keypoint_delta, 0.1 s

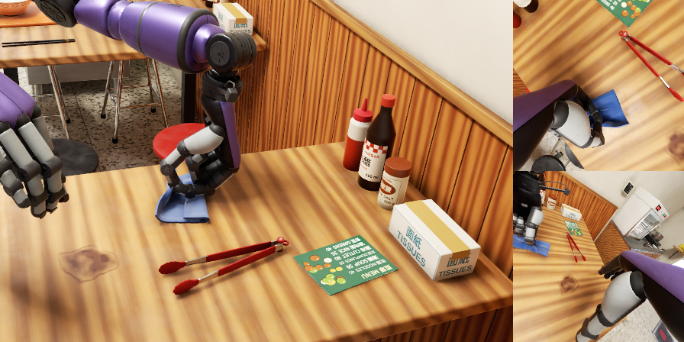R -381 640 957, 0 100 0, 91 0 -40, 168, tips 26 -18 216, 37 182 218, 7 183 219, -22 184 213, -49 181 180. L -122 816 1223, -71 65 -27, -61 -76 -23, 0, tips 23 -72 195, 32 -89 198, 12 -79 110, -18 -75 98, -39 -73 89. Camera 856, 4 53 85, 100 -8 0

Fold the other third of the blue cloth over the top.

R500500500500499500500500501 L515495503514518507516515508t509481491i504517490m500501501r500499500l501500500
